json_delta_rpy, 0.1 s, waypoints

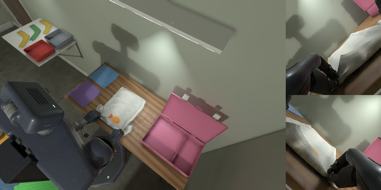R 264 -106 29, 53 -1 -85, 84 16 52, 0, tips 16 40 125, 22 51 126, 4 49 126, -13 47 121, -28 49 109. L 267 115 28, 53 -1 -85, -83 18 -52, 0, tips 14 -39 124, 22 -51 126, 6 -50 126, -12 -46 122, -28 -49 109. Base. Camera 99 -377 1161, 43 25 -87, 58 -81 6

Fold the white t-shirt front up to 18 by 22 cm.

{"right": {"position": {"x": -0.8, "y": 0.0, "z": -1.9}, "rotation": {"roll": 0.2, "pitch": 0.0, "yaw": -0.1}, "thumb": {"thumb_x": 3.9, "thumb_y": 37.2, "thumb_z": -20.2}, "index": {"index_x": -3.6, "index_y": -21.6, "index_z": -10.4}, "middle": {"middle_x": 0.8, "middle_y": -10.5, "middle_z": -5.7}, "ring": {"ring_x": 0.0, "ring_y": -0.2, "ring_z": -0.1}, "little": {"little_x": 0.6, "little_y": 0.3, "little_z": -0.1}}, "left": {"position": {"x": -2.0, "y": -0.3, "z": -2.3}, "rotation": {"roll": 0.2, "pitch": -0.3, "yaw": 0.5}, "thumb": {"thumb_x": 5.0, "thumb_y": -34.0, "thumb_z": -17.2}, "index": {"index_x": -3.3, "index_y": 22.5, "index_z": -11.2}, "middle": {"middle_x": -0.4, "middle_y": 10.6, "middle_z": -5.8}, "ring": {"ring_x": 0.0, "ring_y": 0.1, "ring_z": 0.0}, "little": {"little_x": 0.6, "little_y": -0.2, "little_z": -0.1}}, "base": {"forward": -0.4, "left": 0.0, "turn_left": 0.0}}
